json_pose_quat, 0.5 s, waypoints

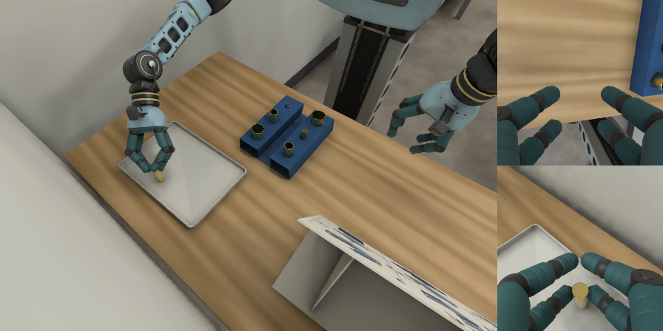R 721 -167 78, 58 54 -61, 68 -73 0, 2, tips 18 -9 129, 19 9 129, -19 14 131, -19 -14 131. L 361 252 157, 0 -26 -97, -1 -97 26, 36, tips 19 27 132, 19 -26 131, -19 -26 131, -19 26 132. Base. Camera 840 243 594, -41 -38 -83, -63 77 -3
{"right": {"position": [0.721, -0.167, 0.078], "rotation": [0.162, -0.836, -0.330, -0.409], "gripper": 0.002, "thumb": [0.018, -0.009, 0.129], "index": [0.019, 0.009, 0.129], "middle": [-0.019, 0.014, 0.131], "ring": [-0.019, -0.014, 0.131]}, "left": {"position": [0.361, 0.252, 0.157], "rotation": [0.130, 0.991, -0.003, 0.000], "gripper": 0.036, "thumb": [0.019, 0.027, 0.132], "index": [0.019, -0.026, 0.131], "middle": [-0.019, -0.026, 0.131], "ring": [-0.019, 0.026, 0.132]}, "base": [0.000, 0.000, 0.000]}

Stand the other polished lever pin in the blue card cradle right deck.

{"right": {"position": [0.720, -0.167, 0.095], "gripper": 0.000, "thumb": [0.018, 0.010, 0.119], "index": [0.019, -0.020, 0.110], "middle": [-0.019, -0.022, 0.107], "ring": [-0.019, 0.022, 0.107]}}
